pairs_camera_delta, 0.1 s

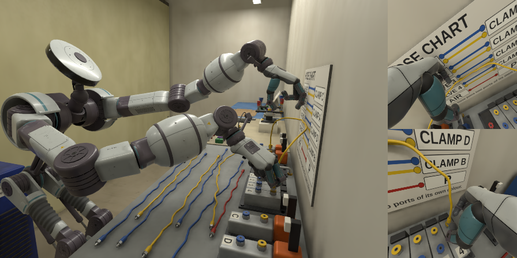R 247 174 778, 38 84 40, 44 21 -87, 9, tips 24 37 133, 26 79 135, 9 55 92. L 355 -86 924, 9 98 19, -94 2 34, 40, tips 18 -16 147, 22 -101 148, 9 -54 93. Base. Camera 433, 1 -97 -22

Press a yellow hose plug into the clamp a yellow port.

R: position x=-20 y=-9 z=+2 rotation rx=+0.0 ry=+0.0 rz=+0.1 grip=-1 thumb thumb_x=+0 thumb_y=+0 thumb_z=+0 index index_x=+0 index_y=+0 index_z=+0 middle middle_x=+0 middle_y=+0 middle_z=+0 | L: position x=-4 y=-39 z=-7 rotation rx=+0.1 ry=+0.0 rz=-0.2 grip=+1 thumb thumb_x=+1 thumb_y=+1 thumb_z=+0 index index_x=+0 index_y=-1 index_z=+0 middle middle_x=+0 middle_y=+0 middle_z=+0 | base forward=+0 left=+0 turn_left=+0.0
